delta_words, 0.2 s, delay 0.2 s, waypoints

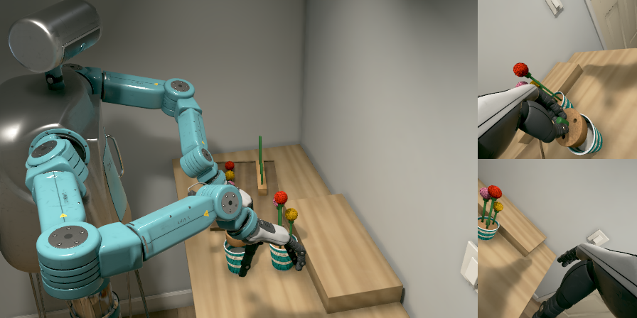R 45 726 799, 0 100 0, 97 0 23, 96, tips 15 -12 123, 21 106 124, 4 106 125. L -26 854 1109, 0 100 0, -100 0 7, 5, tips 15 -34 124, 24 -55 126, 7 -53 126. Base. Camera 1849, -1 50 87, 100 3 0

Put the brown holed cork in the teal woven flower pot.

R right 0t500500500 L left 2 down 30 away 2 close 5t500491497i499505498m499504498 B500500500
